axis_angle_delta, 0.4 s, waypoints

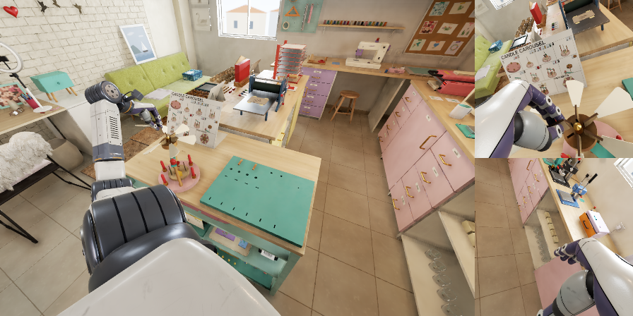R 514 -136 423, 0 0 -100, 96 -29 0, 96, tips 15 -12 123, 21 106 124, 4 106 125, -13 107 122, -28 104 102. L 242 776 326, 20 -14 -97, -75 -66 -6, 0, tips 15 -39 123, 23 -52 125, 6 -53 124, -10 -43 56, -22 -42 51. Head 51 42. Camera 103 65 721, 47 58 -67, 77 -63 0

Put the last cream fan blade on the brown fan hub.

right position: 0.1 0.0 0.0; rotation: -0.05 0.01 1.00 0.5
left position: -0.4 1.3 -3.7; rotation: 0.42 0.21 -0.88 1.2; thumb: 0.2 -1.8 -0.7; index: -0.1 1.0 -0.4; middle: -0.1 0.8 -0.4; ring: 0.0 0.0 0.0; little: 0.1 0.1 0.0
head: -0.9 0.0
